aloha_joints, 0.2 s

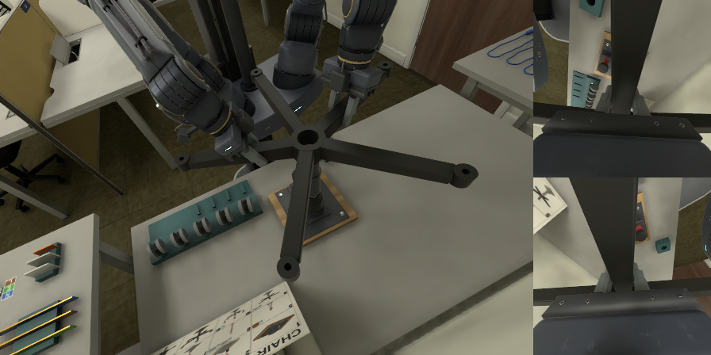R joints 0 4 -9 112 6 53 -74, 408 -226 1015, 20 38 -90, -87 49 1, 32. L joints -38 32 -12 91 1 59 -56, 448 -21 1016, 2 -25 -97, 99 12 -1, 32. Torso joints 494. Base. Camera 756 -364 1426, -56 22 -80, 57 80 -18
[-0.672, 0.558, -0.209, 1.593, 0.017, 1.021, -0.972, 0.29, -0.008, 0.070, -0.154, 1.960, 0.104, 0.919, -1.299, 0.29, 0.494, 0.000, 0.000, 0.000]

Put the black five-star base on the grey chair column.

[-0.664, 0.557, -0.207, 1.613, 0.015, 0.987, -0.986, 0.00, -0.007, 0.070, -0.154, 1.981, 0.103, 0.883, -1.303, 0.00, 0.495, 0.000, 0.000, 0.000]
